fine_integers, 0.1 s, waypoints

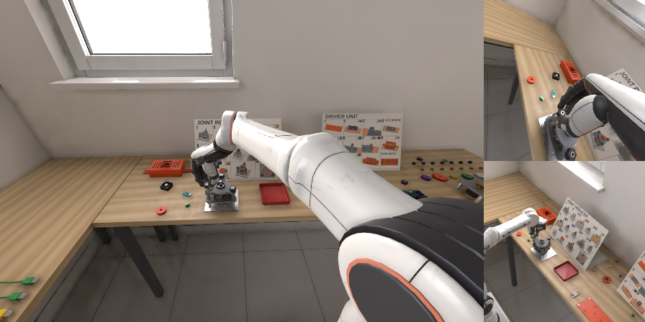R 553 256 136, 1 0 -100, 72 70 1, 15, tips 21 50 176, 33 88 177, 9 85 177, -15 61 79, -31 60 72. Base. Camera 29 153 586, 83 -4 -56, -5 -100 0
55348,25561,13627,12246,28875,115,1501,2073,5002,17565,3343,8764,17748,856,8503,17742,-1466,6085,7910,-3133,5967,7186,0,0,0

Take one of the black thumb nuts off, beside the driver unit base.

55359,25547,14425,12324,28876,38,114,2320,6291,17166,3211,8012,17524,806,7649,17419,-1503,6137,7877,-3043,5911,7259,-2,12,0
